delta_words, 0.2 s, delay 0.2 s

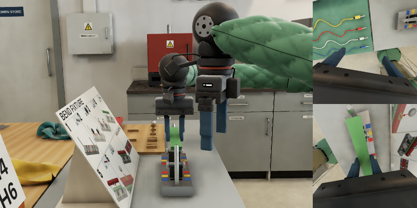R 49 290 935, 0 100 0, -100 0 1, 29. L 111 187 613, 0 100 0, 40 0 92, 110. Camera 420, 0 20 98, 100 2 0

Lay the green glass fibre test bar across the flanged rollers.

R down 33 near 1 tipaway 0 close 29 L right 0
